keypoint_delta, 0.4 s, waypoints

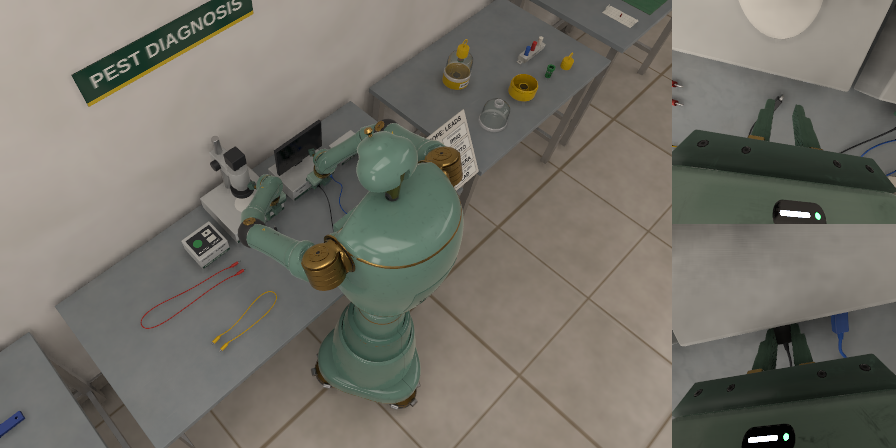R -73 1815 1299, -18 97 19, 73 0 68, 20. L -241 1756 1115, -7 99 8, 73 0 69, 26. Base. Camera 1854, 0 85 52, 100 0 0

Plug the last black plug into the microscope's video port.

R500500499489499489512499511 L500500500 B500500500
